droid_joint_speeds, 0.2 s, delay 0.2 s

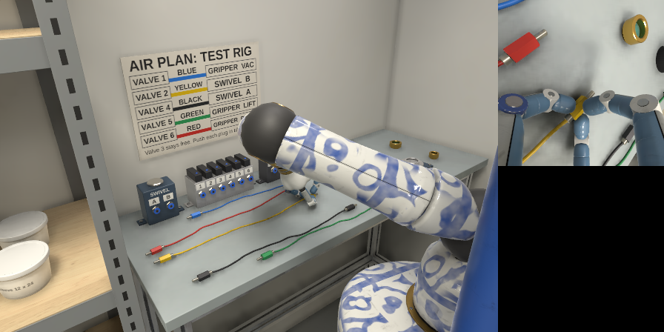R joints -56 65 -65 98 29 45 130, 565 -23 11, 12 -57 -82, -77 -58 29, 12, tips 0 -15 132, 10 5 131, -13 8 132. Torso joints 519. Base. Camera -224 462 532, 85 -32 -41, -37 -93 -5

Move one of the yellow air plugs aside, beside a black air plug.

[-0.08, -0.11, -0.11, -0.02, -0.08, 0.15, 0.00, 1.00, 0.000, 0.005, -0.004, -0.005, 0.000, -0.004, 0.010, -0.008, -0.008, 0.000, 0.000, 0.000, 0.00]
